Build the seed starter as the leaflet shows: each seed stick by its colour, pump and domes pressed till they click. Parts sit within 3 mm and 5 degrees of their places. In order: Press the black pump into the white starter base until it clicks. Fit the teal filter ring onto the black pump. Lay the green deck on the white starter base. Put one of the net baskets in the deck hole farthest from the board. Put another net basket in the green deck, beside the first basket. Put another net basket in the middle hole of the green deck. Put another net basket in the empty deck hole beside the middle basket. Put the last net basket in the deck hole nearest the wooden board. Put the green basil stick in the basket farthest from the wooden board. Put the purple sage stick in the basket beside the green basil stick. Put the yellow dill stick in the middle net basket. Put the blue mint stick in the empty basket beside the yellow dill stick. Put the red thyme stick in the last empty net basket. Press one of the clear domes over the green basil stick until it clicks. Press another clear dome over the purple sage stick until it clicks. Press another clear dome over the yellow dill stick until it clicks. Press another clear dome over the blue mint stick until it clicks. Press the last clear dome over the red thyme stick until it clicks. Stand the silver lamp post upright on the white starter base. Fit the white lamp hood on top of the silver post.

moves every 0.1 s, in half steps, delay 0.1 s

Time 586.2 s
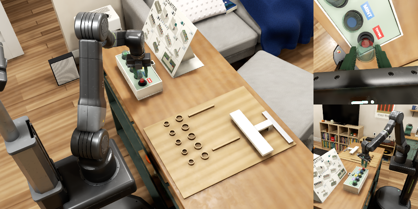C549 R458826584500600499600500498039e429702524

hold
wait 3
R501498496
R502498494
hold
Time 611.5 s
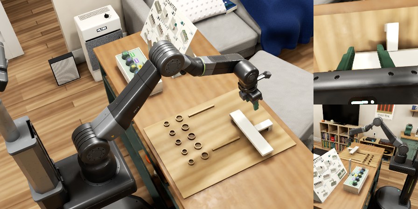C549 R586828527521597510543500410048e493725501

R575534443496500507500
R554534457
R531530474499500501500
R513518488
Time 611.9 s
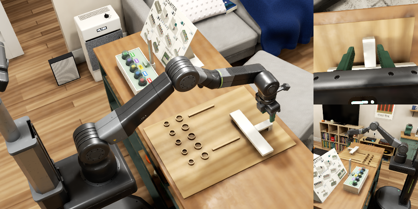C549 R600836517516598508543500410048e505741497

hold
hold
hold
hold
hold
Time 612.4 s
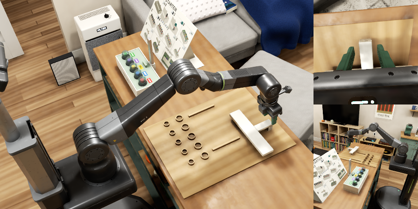C549 R601838516516598507543500410048e507744497

R497498500
R496498502
hold
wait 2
R497518500
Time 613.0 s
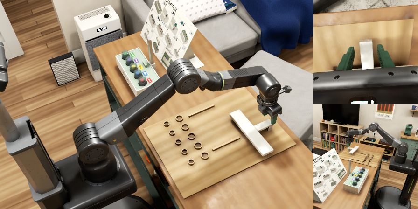C549 R601838516516598507543500410048e507744497

R497540497
R499552499
R499546499
R497534500
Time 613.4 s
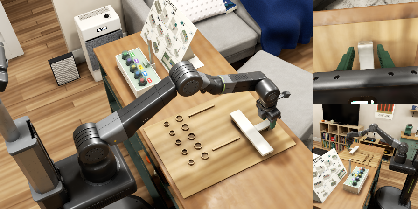C549 R601847516516598507543500410048e509747497

R497518500
R497508500
hold
hold
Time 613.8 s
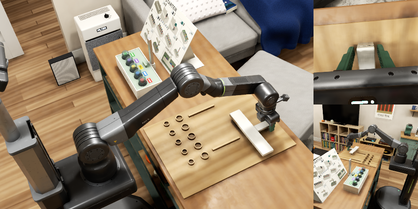C549 R601851516516598507543500410048e510750498

R499498499500502500460
R499498499500502500460
R497498500500500500460
hold
R497496500500500500460
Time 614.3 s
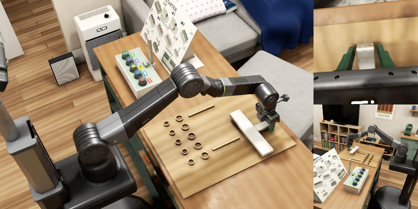C549 R601851516516598507542500409040e510750498

hold
R499486499
R499468499
R486450509
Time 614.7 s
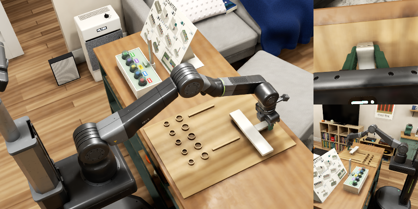C549 R601850516516598507542500409033e509750498

R462436525
R440434543
R425446554
R418458559
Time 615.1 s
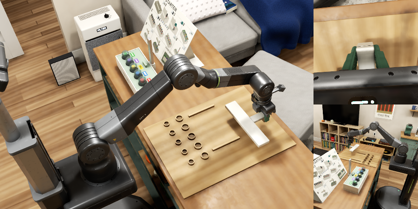C549 R594837521516598507542500409033e503738500

R417462560
R417464560
R417464560
R417464560
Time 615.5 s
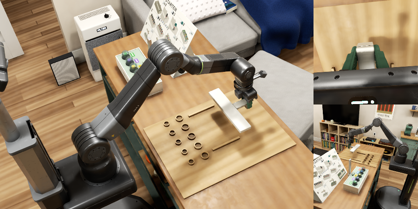C549 R576829535516598507542500409033e490724505

R416464559
R416464559
R417464560
R418464559
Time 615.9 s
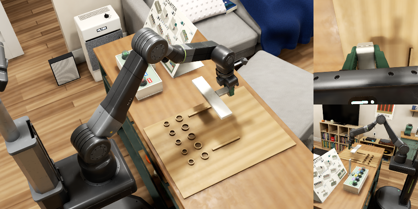C549 R558822548516598507542499409033e477714510

R418464559
R416464559
R416464559
R418464559
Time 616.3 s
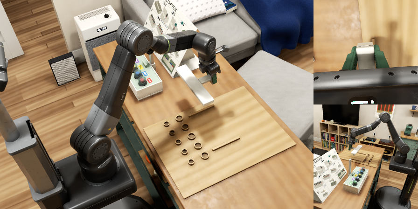C549 R540814562516598507542499409033e465708513

R418464559
R417466557
R417464557
R418464559501502501500
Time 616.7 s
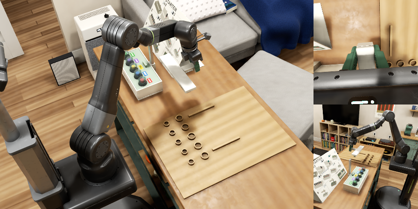C549 R521807575516598507542499409033e453703516

R418464559
R417464557
R417464557
R418464559
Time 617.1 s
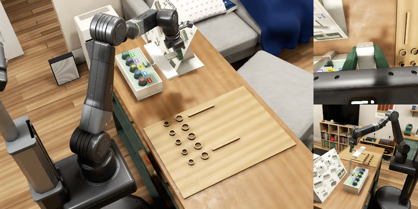C549 R503799589516598507541500409033e443701518

R418464559
R418466556
R418468556
R431480548
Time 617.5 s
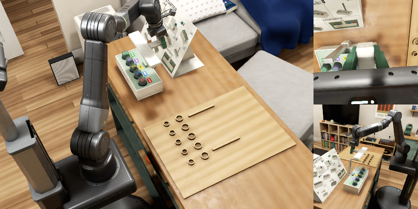C549 R485792602516598507541500409033e435701522

R454498531
R477506514
R492502503
hold
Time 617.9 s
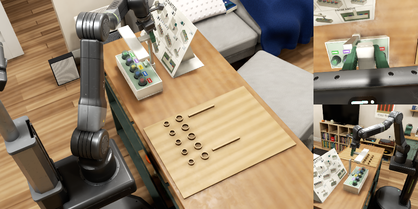C549 R475790610516598507541500409033e430703525

hold
R500498497499500501500
R499498499
R495498509
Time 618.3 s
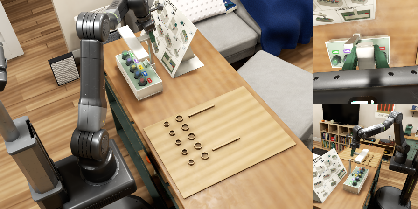C549 R474791611516599507541500409033e430703526

R488500519
R482502532
R481500539
R484500534
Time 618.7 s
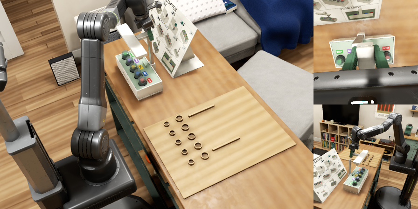C549 R472791617516599507541500409033e429706529

R489500522
R493504507
R497508500
R498514496
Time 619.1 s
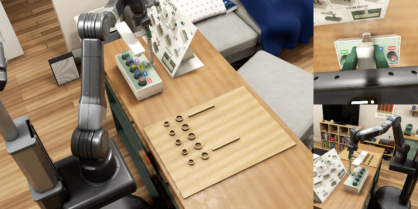C549 R470792621516599507541500409033e429710534

R498518496
R500522497
R500524497
R498524496
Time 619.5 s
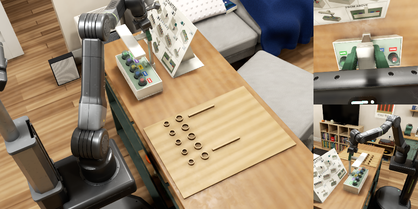C549 R470797621516599507541500409033e429710535

R497520497
R497510497
hold
R500498497
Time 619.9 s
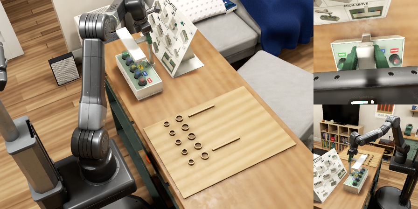C549 R470801621516599507541500409033e429712536

hold
hold
hold
R498498496
R500500494
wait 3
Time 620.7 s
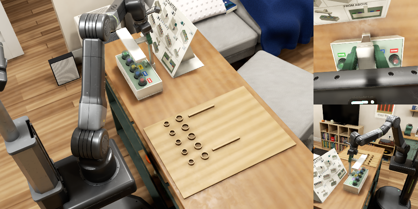C549 R470801621516598507541500409033e429711536

R499500499500500500515
R499500499500500500513
hold
hold
hold
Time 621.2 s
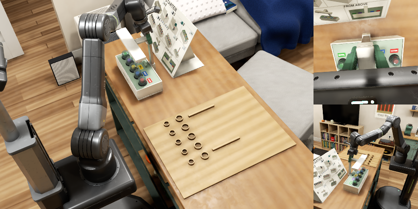C549 R470801621516598507541499409041e429711536

hold
R498476496
R498438496
R493414493
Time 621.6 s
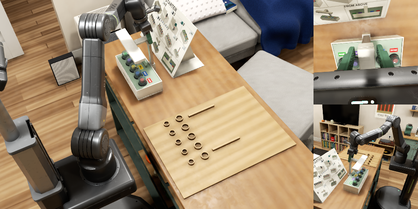C549 R470798621516599507541500409046e429711535

R481412488
R460428478
R437454468
R433474467
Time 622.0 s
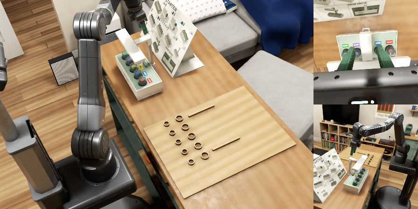C549 R463781618516598507541500409046e426705529

R449486473
R471494482
R488498492
hold
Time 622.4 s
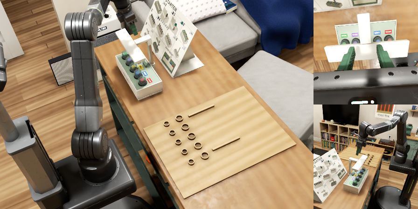C549 R454779613516598507541500409046e421700522

hold
hold
hold
hold
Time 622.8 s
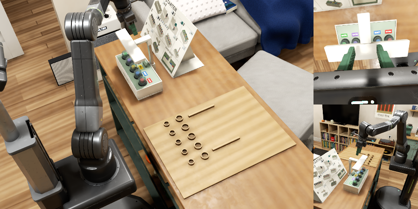C549 R454779613516598507541500409046e421700522

hold
hold
hold
hold
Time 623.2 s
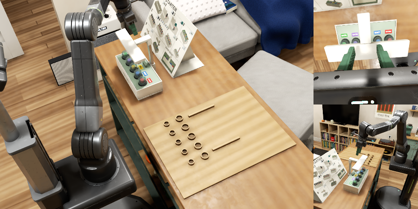C549 R454779613516599507541500409046e421700522

hold
hold
hold
hold
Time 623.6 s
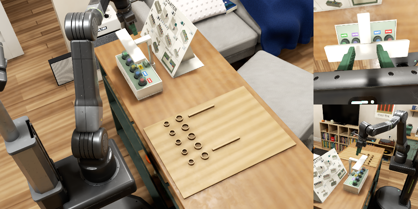C549 R454779613516599507541500409046e421700522

done
